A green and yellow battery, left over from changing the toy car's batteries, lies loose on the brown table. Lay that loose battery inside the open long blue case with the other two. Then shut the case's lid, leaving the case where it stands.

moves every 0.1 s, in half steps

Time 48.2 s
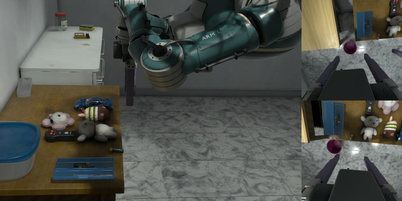C524 R491614530500600500490500600080e529570567 L492594469500600500490500600080e511555421

R500500500500500500493
R496504498500502500500
R488512497500508500481e494498498
R480520495500512500500e488496495
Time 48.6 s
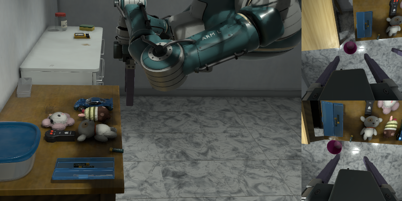C524 R490615529500600500493500600072e528570567 L492594469500600500490500600080e511555421

R472526494500518500471e482494493
R466530492500520500500e483500487
R464532492500522500480e483506481
R468530492500520502500
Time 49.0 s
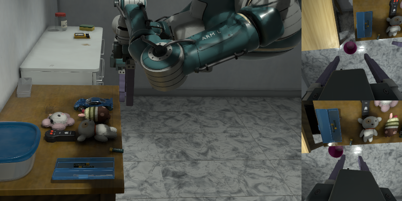C524 R484621528501600500507500600039e525570564 L492594469500600500490500600080e511555421

R472526492500518502495
R478520495500514502500
R484514495500510500500
R492506498
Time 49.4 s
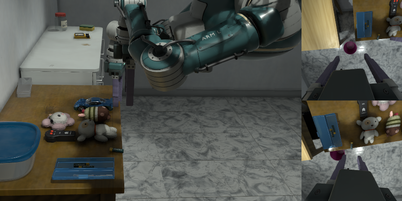C524 R480625526500600500516500599036e523571561 L492594469500600500490500600080e511555421

hold
hold
hold
R500506500 L500504500
R500516500e502514502 L500514500e500514500
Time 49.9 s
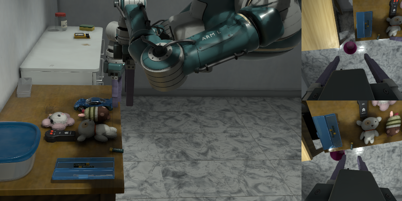C524 R479625526500600500516500599036e523571560 L492594469500600500490500600080e511555421

R500530500e502530502 L500530500e500530500
R500544500e502544502 L500544500e500544500
R500554500e502548500 L500554500e502550498
R500556500e502550500 L500556500e502552498
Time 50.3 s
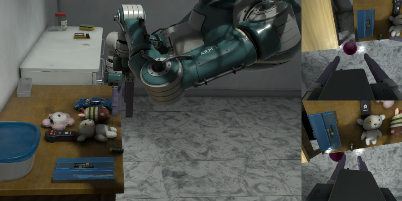C524 R479635526500600500516500599036e523579560 L491604469500600500490500600080e511563421

R500552500e502550500 L502554500e502550498
R500546500e502548500 L500546500e500546500
R500548500e502546500 L500546500e500546500
R500546500e502546502 L500546500e500546500
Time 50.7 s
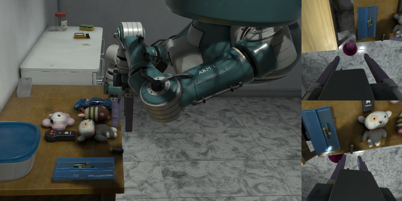C524 R480645526500600500516500599036e523588560 L492614469500600500490500600080e511572421

R500546500e500546502 L500546500e500548500
R500546500e502548502 L500546500e500548500
R500546500e502548500 L500546500e500548500
R500542500e500546500 L500544500e500544500
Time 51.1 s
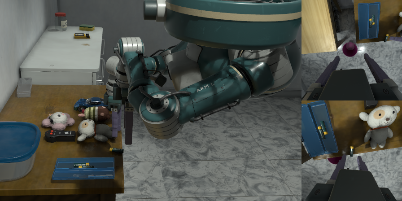C524 R480654526500600500516500599036e523598560 L492623469500600500490500600080e511582421

R500534500e500542502 L500536500e498540502
R500522500e498532504 L500522500e496528502
L500508500
hold
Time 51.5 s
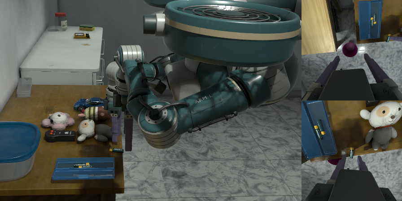C524 R480657526500600500516500599036e523604561 L492627469500600500490500600080e510588421

hold
hold
R500502500
R500504500
R500518500
